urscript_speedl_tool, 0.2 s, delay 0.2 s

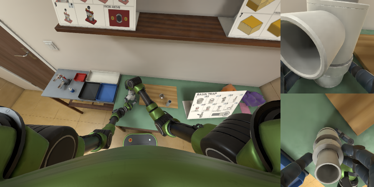R -87 814 442, 0 100 1, 75 0 -67, 47, tips 0 -32 145, 12 32 146, -12 32 146. L -89 937 439, 24 24 94, 97 0 -24, 53, tips 0 37 145, 12 -35 146, -12 -31 146. Base. Camera 1764, 0 89 46, 100 0 0

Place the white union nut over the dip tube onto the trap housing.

speedl(in_tool([0.001, 0.000, 0.002, 0.03, 0.00, -1.95]), a=5) # right
rq_move(147) # right
set_thumb([0.000, 0.000, 0.000]) # right
set_index([0.000, 0.000, 0.000]) # right
set_middle([0.000, 0.000, 0.000]) # right
speedl(in_tool([0.000, 0.000, 0.000, 0.00, 0.00, 0.00]), a=5) # left
rq_move(178) # left
set_thumb([0.000, 0.000, 0.000]) # left
set_index([0.000, 0.000, 0.000]) # left
set_middle([0.000, 0.000, 0.000]) # left
set_base([0.000, 0.000, 0.00])
